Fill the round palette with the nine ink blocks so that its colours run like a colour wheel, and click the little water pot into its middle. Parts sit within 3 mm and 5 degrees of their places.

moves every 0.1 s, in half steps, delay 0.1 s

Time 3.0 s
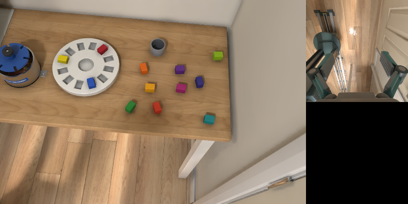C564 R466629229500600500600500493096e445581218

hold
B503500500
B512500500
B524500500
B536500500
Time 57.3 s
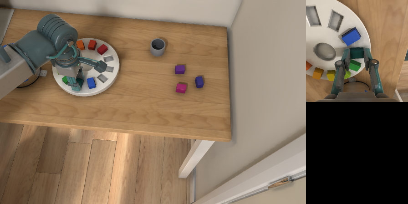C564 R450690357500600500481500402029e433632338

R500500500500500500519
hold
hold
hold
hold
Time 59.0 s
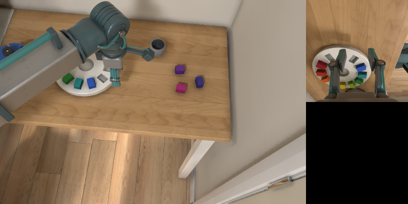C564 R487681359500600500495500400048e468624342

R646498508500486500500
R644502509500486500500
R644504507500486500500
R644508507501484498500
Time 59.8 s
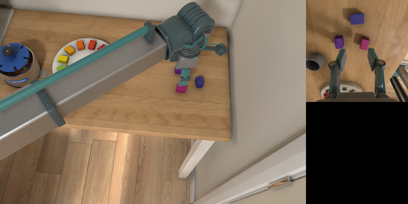C564 R535683362499600500512500401048e514626347

R579522503500492500500
R551518503501494498500
R527510502
hold
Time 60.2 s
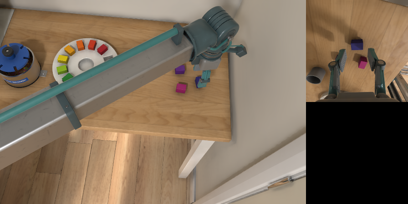C564 R545686362499600500516501401048e524628348

hold
hold
hold
R499520502
R499538502498500499500
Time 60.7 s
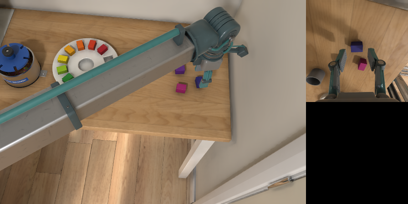C564 R546686362500600501516501401048e525629348

R499542502
R502528501
R500514500
hold
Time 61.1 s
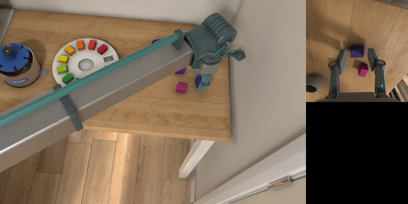C564 R546692362500600500516500401048e525634349

hold
R500500500500500500472
hold
hold
hold
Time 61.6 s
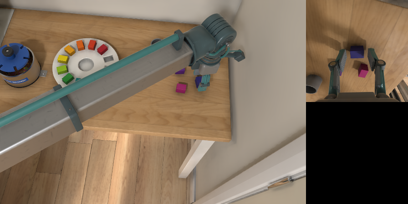C564 R546692362500600500516500401048e525634349

hold
hold
hold
hold
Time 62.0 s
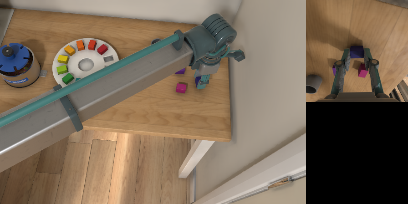C564 R546692362500600500516500401029e525634349

R496490501
R491474501500496500500
R473458500500490500500
R448448500500482500500
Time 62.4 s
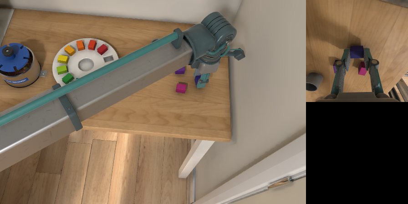C564 R544689362500600500518500402029e523631349

R418446502500476500500
R393450502500470500500
R376462501499468502500
R368474499499468502500
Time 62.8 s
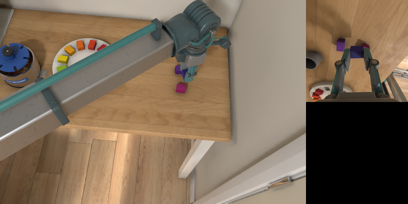C564 R528680362500600500533500406029e508624348

R365482502499468502500
R363486502500468500500
R363492502500466500500
R363498502500466500500
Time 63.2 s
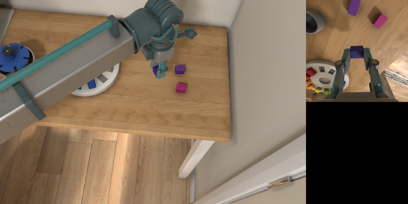C564 R508678363500600500548499412029e492622348

R363504502499466502500
R363510502499468502500
R370514501499468502500
R382518501500472500500
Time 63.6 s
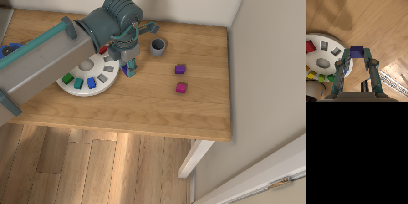C564 R485679363500600499564499423029e470622347

R403522501500476500500
R427524500500482500500
R454520500500488500500
R475512501
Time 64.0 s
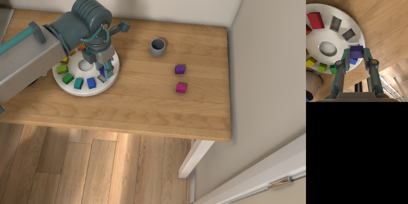C564 R469683363501600499574499433029e451626346

hold
hold
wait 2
R501504498500498500500
R501510498
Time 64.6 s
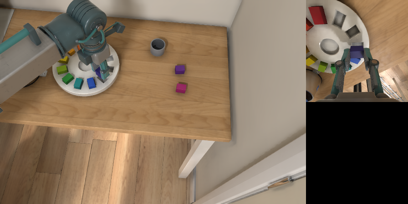C564 R467683364501600499575499434029e450626346

R501514498
R501514498
R501512498
R501512498
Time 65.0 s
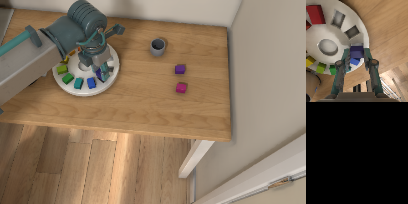C564 R468685363501600499576499435029e450628345

R500512500
R500514500
R500514500
R500514500
